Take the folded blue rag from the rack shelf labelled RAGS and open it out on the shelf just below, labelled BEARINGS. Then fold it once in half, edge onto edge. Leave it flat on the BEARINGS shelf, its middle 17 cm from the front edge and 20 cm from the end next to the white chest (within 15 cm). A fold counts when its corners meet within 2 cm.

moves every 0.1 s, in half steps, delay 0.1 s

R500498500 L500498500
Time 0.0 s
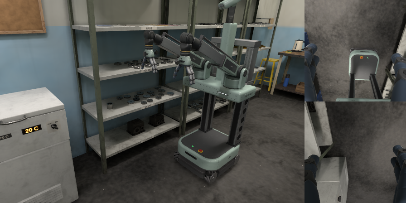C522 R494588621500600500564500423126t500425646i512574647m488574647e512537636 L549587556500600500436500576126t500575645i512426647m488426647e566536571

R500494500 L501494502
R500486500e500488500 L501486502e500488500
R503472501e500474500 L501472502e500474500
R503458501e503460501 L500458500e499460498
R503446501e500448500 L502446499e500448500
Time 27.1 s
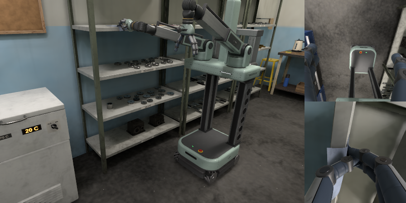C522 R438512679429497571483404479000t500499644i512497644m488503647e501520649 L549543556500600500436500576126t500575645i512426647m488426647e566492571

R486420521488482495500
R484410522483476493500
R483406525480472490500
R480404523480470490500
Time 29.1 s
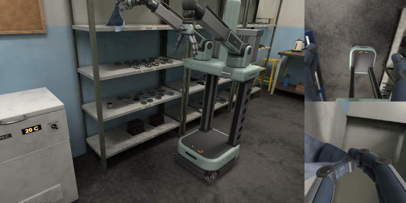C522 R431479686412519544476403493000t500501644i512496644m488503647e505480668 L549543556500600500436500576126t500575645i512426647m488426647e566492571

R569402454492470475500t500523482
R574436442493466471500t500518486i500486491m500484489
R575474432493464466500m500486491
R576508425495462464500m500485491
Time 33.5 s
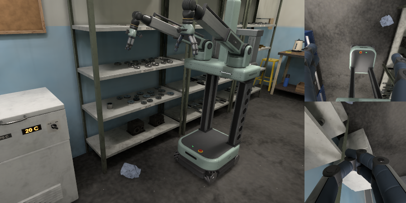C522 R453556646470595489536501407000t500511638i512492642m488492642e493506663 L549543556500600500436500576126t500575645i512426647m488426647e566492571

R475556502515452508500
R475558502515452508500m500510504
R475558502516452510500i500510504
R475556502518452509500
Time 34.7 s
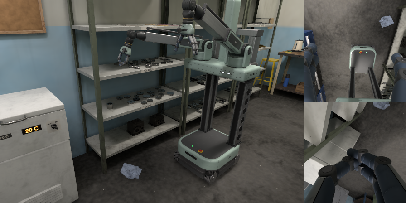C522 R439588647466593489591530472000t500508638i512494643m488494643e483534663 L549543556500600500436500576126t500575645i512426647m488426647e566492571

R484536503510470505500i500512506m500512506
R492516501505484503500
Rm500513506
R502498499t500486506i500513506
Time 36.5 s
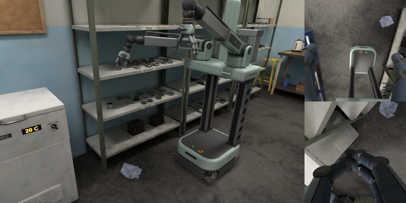C522 R436595647465593488594535494000t500504636i512491642m488490642e481541664 L549543556500600500436500576126t500575645i512426647m488426647e566492571

hold
Rt500487505i500516507m500516507
Rt500490504i500514506m500514506
Rt500483506i500516507m500516507
Rt500443509i500514506m500514506
Rt500428505
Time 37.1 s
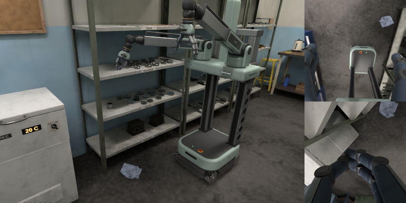C522 R436595647465593488594535494000t500503636i512491642m488490642e481541664 L549543556500600500436500576126t500575645i512426647m488426647e566492571

Rt500432504
Rt500463498i500507502m500507502
Rt500506501i500491494m500491494
Rt500531502i500480487m500480487
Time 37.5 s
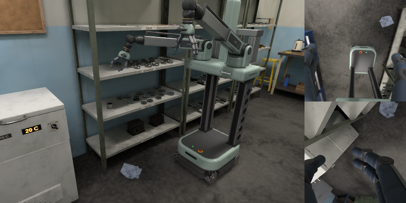C522 R436595647465593488594535494051t500435643i512503648m488503648e481541664 L549543556500600500436500576126t500575645i512426647m488426647e566492571

Rt500537501i500478486m500479486
Rt500486499i500510505m500511505
Rt500486499m500518510
Rt500489498
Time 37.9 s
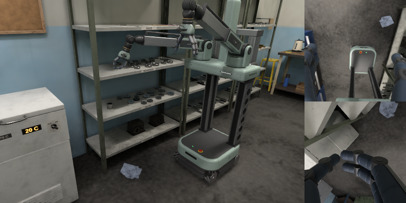C522 R436595647465593488594535494007t500462646i512486637m488486637e481541664 L549543556500600500436500576126t500575645i512426647m488426647e566492571

Rt500505498
Rt500508500i500503501
Rt500506500m500501500
Rt500506501
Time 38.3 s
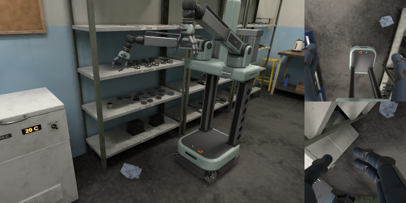C522 R436595647465593488594535494036t500451645i512504647m488504647e481541664 L549543556500600500436500576126t500575645i512426647m488426647e566492571

Rt500506500i500500499m500500499
Rt500506501
Rt500505501
Rt500505500
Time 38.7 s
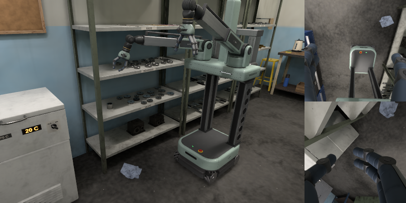C522 R436595647465593488594535494029t500458645i512504646m488504646e481541664 L549543556500600500436500576126t500575645i512426647m488426647e566492571

Rt500505500
Rt500505499
Rt500505500
Rt500505500
Rt500505500
Rt500505500
Rt500505500
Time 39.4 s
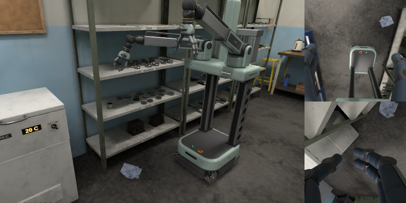C522 R436595647465593488594535494018t500469645i512504646m488504646e481541664 L549543556500600500436500576126t500575645i512426647m488426647e566492571

Rt500505500
Rt500505500
Rt500505500
Rt500505500
Rt500505500
Rt500505500
R501502502t500505500 L502502499
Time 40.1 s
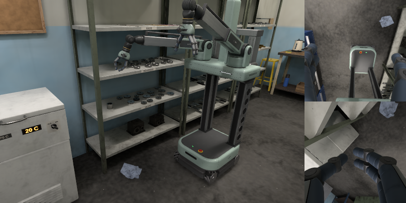C522 R436595647465593488594535494008t500479645i512504646m488504646e481541664 L549543556500600500436500576126t500575645i512426647m488426647e566492571

R501510502t500505500e502512499 L502510499e500512500
R502518499t500505500e502520499 L502518499e500520500
R502526499t500505500e501528497 L501526502e500528500
R502530499t500505500e501534497 L501532502e500534500
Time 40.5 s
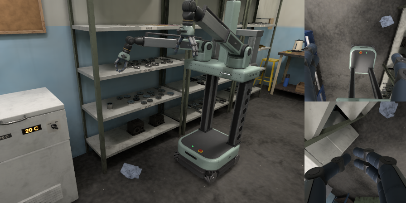C522 R436598647465593488594535494003t500485645i512504646m488504646e481543664 L549546556500600500436500576126t500575645i512426647m488426647e566494571

R500540500t500505500e500542500 L501540502e500542500
R500548500t500505500e500550500 L500550500e500550500
R500554500t500505500e500556500 L500554500e500556500
R503558501t500505500e502560499 L502558499e500560500
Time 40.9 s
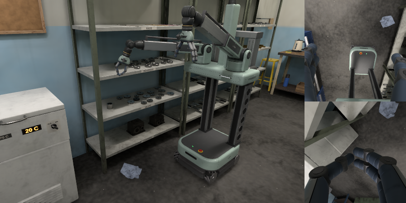C522 R436606647465593488594535494000t500490645i512504646m488504646e481550664 L549554556500600500436500576126t500575645i512426647m488426647e566501571

R503556501t500507497i500494498m500494498e502558499 L502556499e500558500
R500552500t500518489i500484492m500484492e502556499 L502554499e500556500
R500552500t500528480i500476486m500476486e499554498 L502552499e500554500
R500550500t500525483i500480488m500480488e499552498 L500550500e500552500
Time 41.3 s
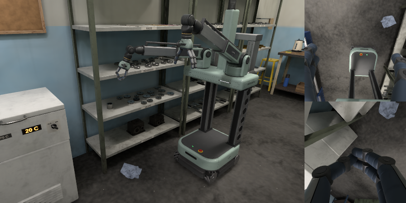C522 R436616647465593488594535494000t500496643i512501645m488501645e481560664 L549564556500600500436500577126t500575645i512426647m488426647e566512571

R502550499t500518489i500486492m500486492e502552499 L500550500e500552500
R502552499t500509495i500492496m500492496e502554499 L501554502e500556500
R502550499t500503498i500497499m500497499e502552499 L503550501e501552502
R500550500t500497501i500502501m500502501e500552500 L503550501e501552502
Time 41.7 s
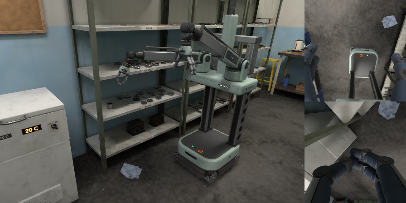C522 R436626647465593488594535494000t500498642i512500644m488500645e481570664 L549574556500600500436500576126t500575645i512426647m488426647e566521571

R501550502t500496501i500503501m500503501e500554500 L502552499e500554500
R501552502i500503501m500503501e500556500 L500554500e500556500
R501550502t500497501e502554499 L500552500e500554500
R500552500e501554497 L500552500e500554500
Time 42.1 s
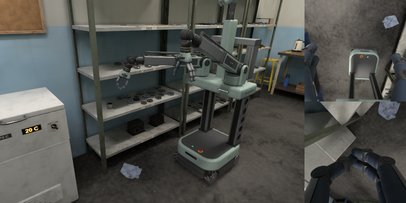C522 R436635647465593488594535494000t500495643i512502645m488502645e481579664 L549583556500600500436500576126t500575645i512426647m488426647e567531571

R500554500e501556497 L502552499e500554500
R502556499e501558497 L502554499e500556500
R502556499i500502501e502558499 L502556499e500558500
R502552499e502554499 L501552502e500554500
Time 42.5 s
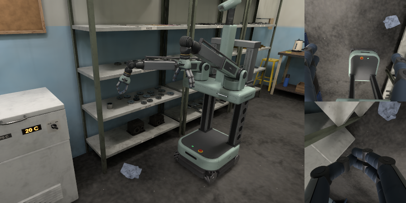C522 R436645647465593488594535494000t500494643i512502645m488502645e481589664 L549593556500600500436500577126t500575645i512426647m488426647e566541571

R500544500e500548500 L501546502e500548500
R500546500e500548500 L501546502e500548500
R500544500e500546500 L502544499e500546500
R500544500t500499500e502546499 L502544499e500546500
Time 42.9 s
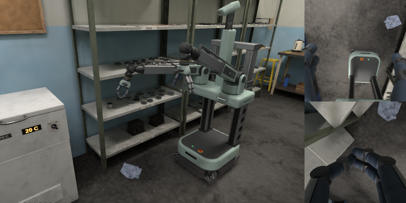C522 R436654647465593488594535494000t500493644i512503646m488503646e481598664 L549602556500600500436500576126t500575645i512426647m488426647e567550571

R500546500e502548499 L502548499e500550500
R503546501e502550499 L500548500e500550500
R503552501i500499500e502554499 L500552500e500554500
R503552501t500507497i500494497m500495497e502554499 L500552500e500554500
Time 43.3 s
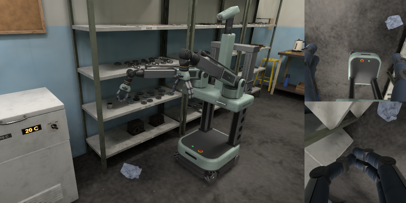C522 R436663647465593488594535494000t500493643i512504646m488503646e481607664 L549611556500600500436500576126t500575645i512426647m488426647e567559571

R500554500t500518490i500485492m500486492e499556498 L502554499e500556500
R500552500t500528481i500477486m500477486e499554498 L502552499e500554500
R500548500t500522486i500482489m500482490e499552498 L502548499e500550500
R500548500t500514492i500488494m500488494e502552499 L501548502e500550500
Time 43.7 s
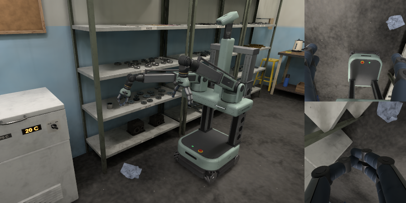C522 R436673647465593488594535494000t500499640i512499644m488499644e481617664 L549620556500600500436500577126t500575645i512426647m488426647e567568571

R500550500t500506497i500495498m500495498e502554499 L501552502e500554500
R500554500t500500499i500499500m500499500e502556499 L501556502e501556502
R502552499t500494502i500504502m500504502e502554499 L500552500e500552500
R502546499t500494502i500504502m500504502e502548499 L500544500e500546500
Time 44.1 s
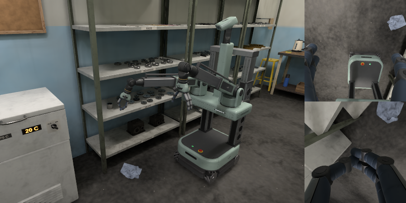C522 R436682647465593488594535494000t500497641i512500645m488501645e481626664 L549630556500600500436500576126t500575645i512426647m488426647e567578571

R502544499t500495502e502546499 L500544500e500546500
R500542500i500503501m500503501e500546500 L502544499e500546500
R500540500m500503501e500544500 L502540499e500544500
R501532502e500536500 L502532499e502534499
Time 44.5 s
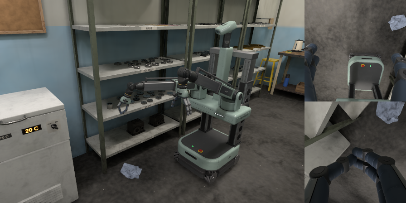C522 R436690647465593488594535494000t500494643i512503647m488504646e481635664 L549638556500600500436500577126t500575645i512426647m488426647e566586571

R501526502t500503499i500497499m500497499e502530499 L500526500e498528501
R501518502t500516492i500487493m500487493 L500518500
Rt500526483i500478486m500478486
Rt500524484i500480487m500480487
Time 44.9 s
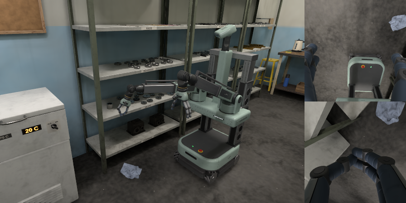C522 R436695647465593488594535494000t500496642i512501645m488502645e481640664 L549643556500600500436500576126t500575645i512426647m488426647e566592571

Rt500515490i500486492m500486492
Rt500507496i500493497m500493497
Rt500501499i500498499m500497499
Rt500496502i500502501m500502501
Rt500493503i500504502m500504502
R502502499i500504502m500504502e501504497 L503502501e503504501
R502508499 L503508501
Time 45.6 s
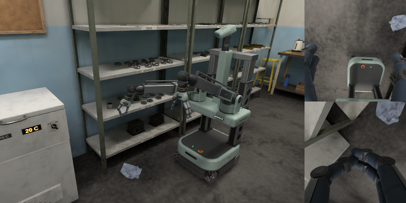C522 R436695647465593488594535494000t500497641i512502645m488502645e481641664 L549643556500600500436500576126t500575645i512426647m488426647e566592571

R500518500e501520497 L501518502e502520499
R500528500t500505498i500495498m500495498e499530498 L500528500e500530500
R500540500t500518490i500485492m500485492e499544498 L500542500e500544500
R500548500t500528481i500476485m500476485e502552499 L500550500e500552500
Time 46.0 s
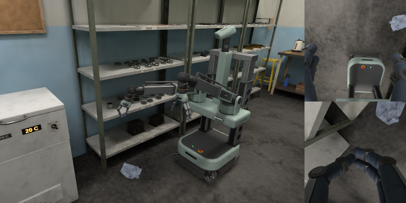C522 R436698647465593488594535494000t500492643i512504647m488504646e481644664 L549646556500600500436500576126t500575645i512426647m488426647e566595571

R500556500t500523485i500481488m500481488e501558497 L502558499e502558499
R500564500t500514492i500487493m500487493e502564499 L500564500e500564500
R500562500t500507496i500493497m500493497e502564499 L502562499e500562500
R502554499t500501499i500498499m500498499e502556499 L500554500e500554500
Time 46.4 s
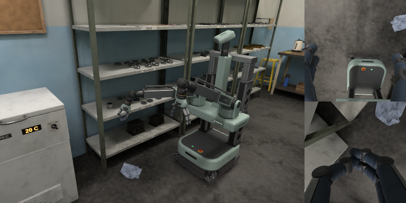C522 R436708647465593488594535494000t500500640i512499644m488499644e481654664 L549656556500600500436500577126t500575645i512426647m488426647e566605571

R502544499t500495502i500503502m500503502e502546499 L500544500e500546500
R500548500t500493503i500505502m500505502e502550499 L500548500e500550500
R500552500t500493503e500554500 L500552500e500554500
R500554500t500494502e500556500 L503554501e501556502
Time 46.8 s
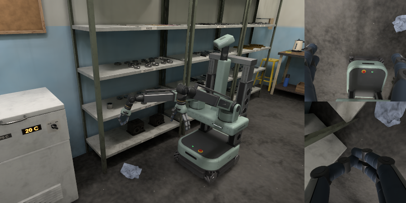C522 R436718647465593488594535494000t500497641i512502646m488502645e481663664 L549666556500600500436500576126t500575645i512426647m488426647e566615571

R501552502e502554499 L502552499e500554500
R500544500t500499501e502548499 L502546499e500548500
R500546500t500507498i500494498m500494498e502548499 L500548500e500550500
R500552500t500519490i500484492m500484492e502554499 L500552500e500554500
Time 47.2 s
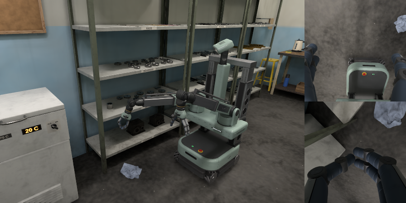C522 R436728647465593488594535494000t500491643i512505647m488505646e481673664 L549675556500600500436500577126t500575645i512426647m488426647e567624571

R502556499t500528482i500476486m500476486e502558499 L501554502e500556500
R500550500e502552499 L500550500e500552500
R500546500t500517489i500485491m500485491e502550499 L500548500e500550500
R500550500t500510493i500490494m500490494e502552499 L500552500e500554500
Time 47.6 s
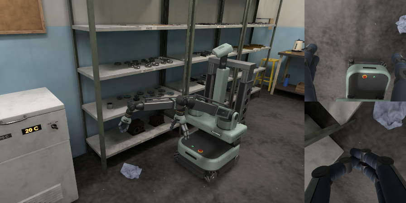C522 R436737647465593488594535494000t500500640i512499644m488499644e481682664 L549685556500600500436500576126t500575645i512426647m488426647e567634571

R501552502t500505497i500495497m500495497e502554499 L503552501e500556500
R503552501t500499500i500500499m500500501e502554499 L503552501e503554501
R500552500t500493503i500505502m500505502e502554499 L500552500e500554500
R500552500t500493503e501554497 L500552500e500554500
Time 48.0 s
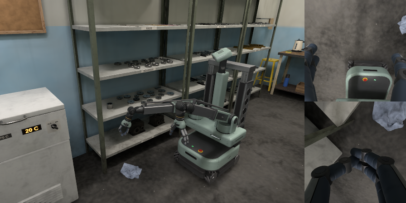C522 R436746647465593488594535494000t500498640i512500645m488500645e481692664 L549694556500600500436500576126t500575645i512426647m488426647e567643571

R500550500i500504502m500504501e499554498 L500552500e500554500
R500546500e502548499 L500546500e500548500
R500538500e502542499 L500538500e500542500
R500528500t500509495i500492496m500492496 L500526500
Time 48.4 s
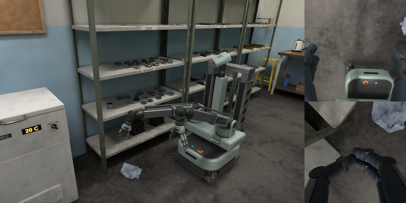C522 R436756647465593488594535494000t500493643i512504647m488504646e481701664 L549704556500600500436500576126t500575645i512426647m488426647e566653571

R502516499t500522487i500482490m500482490 L502516499
Rt500528482i500476486m500476486
Rt500520488i500483490m500483490
Rt500511493i500489494m500489494
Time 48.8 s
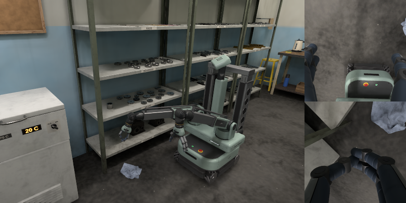C522 R436759647465593488594535494000t500499640i512500644m488500644e481705664 L549707556500600500436500577126t500575645i512426647m488426647e566656571

Rt500505497i500495497m500495497
Rt500499500i500499500m500499500
Rt500493502i500504502m500504502
R506510504497512499500t500491503i500506503m500506503
R518532509493536492500t500483504i500516503m500516503
R532554513487560485500t500473504i500524503m500528503
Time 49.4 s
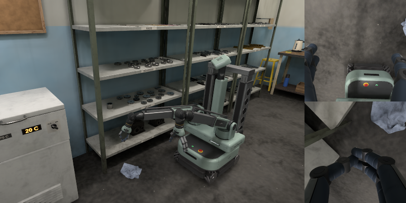C522 R436760647465593488593535493000t500496640i512502646m488502645e481705664 L549708556500600500436500576126t500575645i512426647m488426647e566657571

R537564515486572482500t500474502i500528501m500528501
R539568517484576482500i500520500m500520500
R537568517484576482500t500492500m500509499
R539568517484578482500i500504499
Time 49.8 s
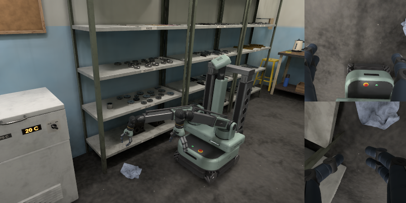C522 R442771650470595494586524455044t500468644i512529648m488530648e483713664 L549708556500600500436500576126t500575645i512426647m488426647e566657571

R539566517484576482500t500500501
R539568517484576482500i500500499
R537568517484576482500t500501501m500499500
R535570516484578482500i500499499
